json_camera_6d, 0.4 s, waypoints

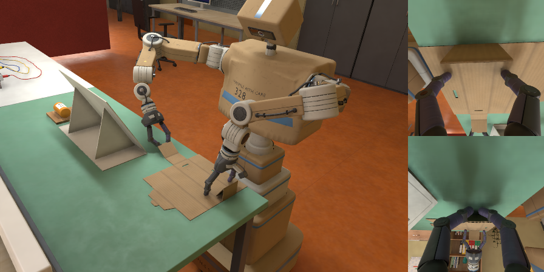R -168 39 1281, 36 93 0, 75 -29 60, 8, tips 0 -13 146, 0 12 146. L 51 170 1078, -19 76 62, -74 30 -60, 96, tips 0 57 146, 0 -56 146. Base. Camera 695, 6 -87 -49
{"right": {"position": [-0.168, 0.039, 1.281], "rotation": [-0.561, 0.214, 0.800, 0.745, -0.289, 0.601], "gripper": 0.008, "thumb": [0.000, -0.013, 0.146], "index": [0.000, 0.012, 0.146]}, "left": {"position": [0.051, 0.170, 1.078], "rotation": [0.644, 0.572, -0.508, -0.740, 0.300, -0.602], "gripper": 0.096, "thumb": [0.000, 0.057, 0.146], "index": [0.000, -0.056, 0.146]}, "base": [0.000, 0.000, 0.000]}

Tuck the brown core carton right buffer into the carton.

{"right": {"position": [-0.166, 0.039, 1.279], "rotation": [-0.562, 0.214, 0.799, 0.745, -0.288, 0.601], "gripper": 0.009, "thumb": [0.000, -0.014, 0.146], "index": [0.000, 0.013, 0.146]}, "left": {"position": [0.052, 0.177, 1.082], "rotation": [0.644, 0.571, -0.510, -0.740, 0.294, -0.605], "gripper": 0.096, "thumb": [0.000, 0.056, 0.146], "index": [0.000, -0.055, 0.147]}, "base": [0.000, 0.000, 0.000]}
